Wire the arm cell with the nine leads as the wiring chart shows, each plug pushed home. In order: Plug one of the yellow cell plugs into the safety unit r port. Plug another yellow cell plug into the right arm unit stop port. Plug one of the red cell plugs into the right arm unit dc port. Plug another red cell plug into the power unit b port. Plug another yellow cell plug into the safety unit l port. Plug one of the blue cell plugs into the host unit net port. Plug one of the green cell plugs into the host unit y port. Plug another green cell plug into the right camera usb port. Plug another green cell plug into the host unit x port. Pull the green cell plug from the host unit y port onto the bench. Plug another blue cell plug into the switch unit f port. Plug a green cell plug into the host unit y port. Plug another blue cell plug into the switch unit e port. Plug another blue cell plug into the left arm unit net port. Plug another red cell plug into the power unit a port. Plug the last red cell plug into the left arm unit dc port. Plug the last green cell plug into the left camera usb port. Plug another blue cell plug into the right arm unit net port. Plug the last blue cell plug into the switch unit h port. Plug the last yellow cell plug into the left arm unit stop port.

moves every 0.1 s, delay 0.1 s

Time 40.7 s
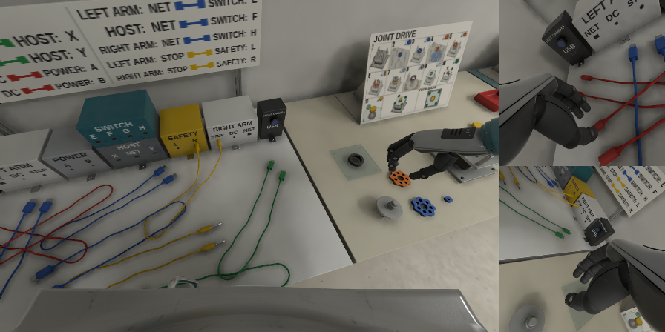C556 R589595311500600500423500564028t516526625i524568625m506569625e636536232 L327628268500600500569500428025t516473624i524433625m506433625e398597209 E500555

L500518500t501489497i499506499m500505498
L500513500t500499500i500500501m500501500
L500507500t500495498i500503499m500503499
Lt499502502i501501501m500502502
L500503499i501502501m500503501
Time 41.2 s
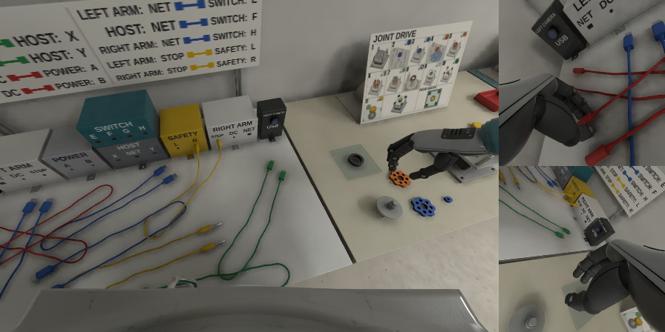C556 R589595311500600500423500564028t516526625i524568625m506569625e636536232 L327635268500600500569501428015t516466623i523437624m506437624e400599210 E500555

Lt499501502m500503501
Lt499498501i500504500m500505500
Lt499502500i500505500m500501500
Li500504500
Lt500492498i499504499m500504498
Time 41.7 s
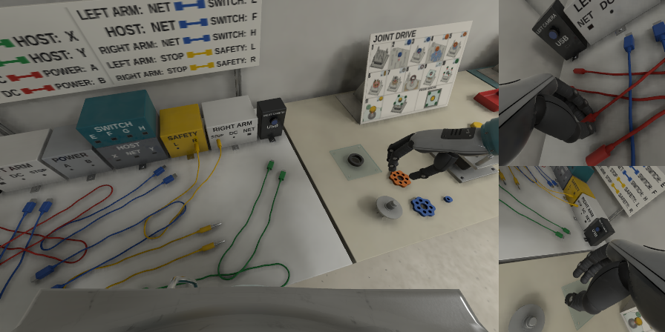C556 R589595311500600500423500564028t516526625i524568625m506569625e636536232 L326634268499600500569501428012t515468624i524441626m506439626e400599210 E500555

Lt502482494i498506497m499508496
Lt503476491i498509496m499511495
Lt502479492
L501501499i498511496
L501493499
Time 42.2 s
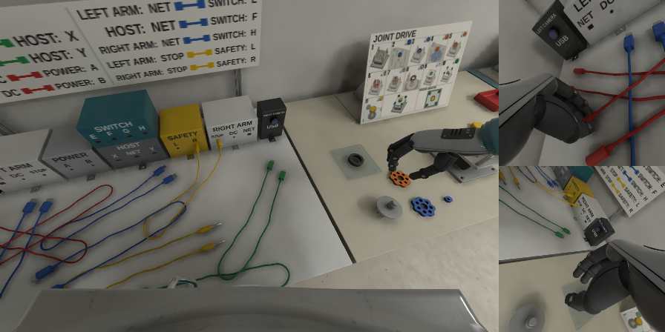C556 R589595311500600500423500564028t516526625i524568625m506569625e636536232 L326634268499600501569501428008t516464624i524441625m506441625e401599210 E500555

L501482500500501499500
L504471502500504500500
L510467505500506500500
L520467509500508500500
L529472515500510500500
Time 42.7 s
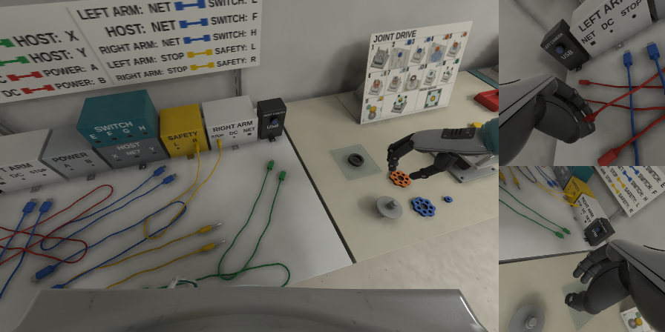C556 R589595311500600500423500564028t516526625i524568625m506569625e636536232 L331620270500600500563501422008t516464624i523441625m506441625e398596208 E500555

L536483518500511500500
L541492520500511499500
L542497520500512499500e509507502
L543499521500513500500
L543500521500514500500
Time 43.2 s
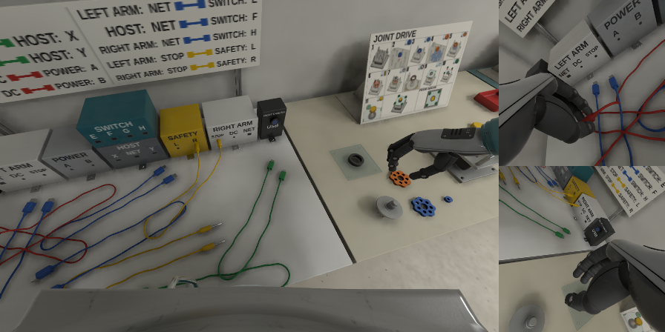C556 R589595311500600500423500564028t516526625i524568625m506569625e636535232 L350615279499600500547500412008t516464624i523441625m506441625e400598207 E500555

L543500520500515499500
L542500520500515499500
L541499520500515500500
L541499521500516500500
L542499521500516500500
